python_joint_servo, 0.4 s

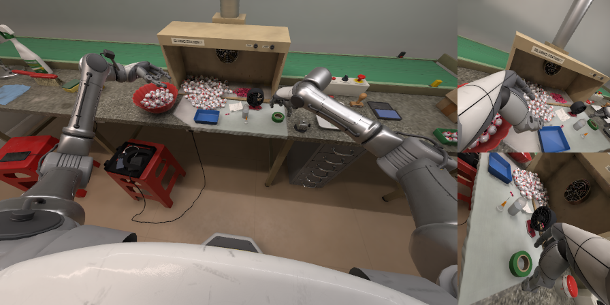R joints 55 43 -51 94 53 -61 2, 760 -158 807, 19 -16 -97, 64 77 0, 54, tips 11 3 134, 16 99 136, 7 47 80, -11 44 71. L joints 31 48 5 92 84 -67 38, 719 363 942, 8 -85 -51, -100 -9 0, 28, tips 14 -20 134, 16 -82 136, 7 -47 80, -11 -44 72. Torso joints 605. Camera 129 11 1293, 58 8 -81, 13 -99 0
right.servo_j([0.960, 0.742, -0.890, 1.633, 0.918, -1.064, 0.036])
right.gripper.move(0.054)
right.move_thumb(0.011, 0.003, 0.134)
right.move_index(0.016, 0.099, 0.136)
right.move_middle(0.007, 0.047, 0.080)
right.move_ring(-0.011, 0.044, 0.071)
left.servo_j([0.536, 0.830, 0.079, 1.609, 1.472, -1.168, 0.672])
left.gripper.move(0.028)
left.move_thumb(0.014, -0.020, 0.134)
left.move_index(0.016, -0.082, 0.136)
left.move_middle(0.007, -0.047, 0.080)
left.move_ring(-0.011, -0.044, 0.072)
torso.move(0.605)

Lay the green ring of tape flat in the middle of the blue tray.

right.servo_j([0.946, 0.733, -0.896, 1.620, 0.899, -1.043, 0.032])
right.gripper.move(0.053)
right.move_thumb(0.011, 0.004, 0.134)
right.move_index(0.016, 0.098, 0.136)
left.servo_j([0.537, 0.830, 0.079, 1.608, 1.472, -1.168, 0.671])
left.move_ring(-0.011, -0.043, 0.071)
